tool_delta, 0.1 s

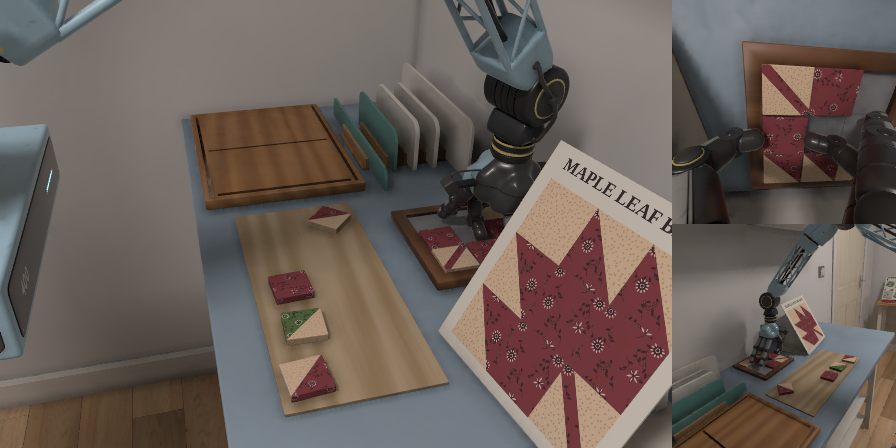R 247 571 833, -2 100 8, -26 -8 96, 48, tips 0 -36 158, 30 111 168, 0 35 160, -30 111 168. Camera 598, 0 53 85, 100 -1 0

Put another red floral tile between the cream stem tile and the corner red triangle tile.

R500499498t500499500i500501500m500500501r500500499
